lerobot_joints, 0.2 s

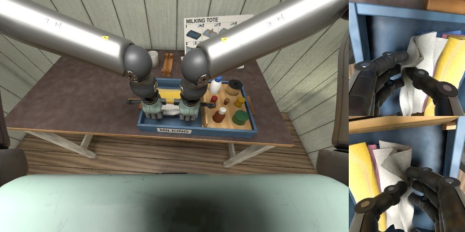R joints 119 16 -115 128 -66 -1 22, 435 -58 893, 25 -2 -97, -97 7 -25, 5, tips 0 -8 143, 23 8 145, 0 15 147, -23 8 145. L joints 117 23 -116 129 -66 -4 10, 445 83 891, 26 -2 -97, 96 -6 26, 4, tips 0 7 143, 23 -6 144, 0 -15 147, -23 -7 145. Torso joints 656. Base. Head 0 58. Camera 124 0 1368, 53 0 -85, 0 -100 0
{"right_j1.pos": 119.0, "right_j2.pos": 15.5, "right_j3.pos": -115.3, "right_j4.pos": 127.6, "right_j5.pos": -65.9, "right_j6.pos": -1.4, "right_j7.pos": 22.4, "right_grip.pos": 4, "right_thumb_x.pos": 0.0, "right_thumb_y.pos": -8.0, "right_thumb_z.pos": 143.2, "right_index_x.pos": 23.0, "right_index_y.pos": 8.1, "right_index_z.pos": 145.0, "right_middle_x.pos": 0.0, "right_middle_y.pos": 14.8, "right_middle_z.pos": 147.0, "right_ring_x.pos": -23.0, "right_ring_y.pos": 7.8, "right_ring_z.pos": 144.7, "left_j1.pos": 117.5, "left_j2.pos": 22.6, "left_j3.pos": -115.5, "left_j4.pos": 129.1, "left_j5.pos": -65.8, "left_j6.pos": -3.9, "left_j7.pos": 9.6, "left_grip.pos": 3, "left_thumb_x.pos": 0.0, "left_thumb_y.pos": 6.6, "left_thumb_z.pos": 143.2, "left_index_x.pos": 23.0, "left_index_y.pos": -6.4, "left_index_z.pos": 144.5, "left_middle_x.pos": 0.0, "left_middle_y.pos": -14.9, "left_middle_z.pos": 147.2, "left_ring_x.pos": -23.0, "left_ring_y.pos": -6.7, "left_ring_z.pos": 144.9, "t1.pos": 655.9, "forward.pos": 0.0, "left.pos": 0.0, "turn_left.pos": 0.0, "pan.pos": 0.0, "tilt.pos": 58.1}

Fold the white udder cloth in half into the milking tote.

{"right_j1.pos": 118.1, "right_j2.pos": 15.1, "right_j3.pos": -115.4, "right_j4.pos": 128.4, "right_j5.pos": -65.8, "right_j6.pos": -2.2, "right_j7.pos": 23.6, "right_grip.pos": 0, "right_thumb_x.pos": 0.0, "right_thumb_y.pos": -1.4, "right_thumb_z.pos": 140.1, "right_index_x.pos": 23.0, "right_index_y.pos": 6.7, "right_index_z.pos": 144.4, "right_middle_x.pos": 0.0, "right_middle_y.pos": 7.7, "right_middle_z.pos": 144.6, "right_ring_x.pos": -23.0, "right_ring_y.pos": 8.0, "right_ring_z.pos": 144.2, "left_j1.pos": 116.7, "left_j2.pos": 22.4, "left_j3.pos": -115.7, "left_j4.pos": 130.1, "left_j5.pos": -65.7, "left_j6.pos": -4.7, "left_j7.pos": 10.8, "left_grip.pos": 0, "left_thumb_x.pos": 0.0, "left_thumb_y.pos": 0.6, "left_thumb_z.pos": 140.6, "left_index_x.pos": 23.0, "left_index_y.pos": -6.1, "left_index_z.pos": 144.4, "left_middle_x.pos": 0.0, "left_middle_y.pos": -6.1, "left_middle_z.pos": 144.4, "left_ring_x.pos": -23.0, "left_ring_y.pos": -5.3, "left_ring_z.pos": 144.4, "t1.pos": 656.0, "forward.pos": 0.1, "left.pos": 0.2, "turn_left.pos": 0.0, "pan.pos": 0.0, "tilt.pos": 58.1}
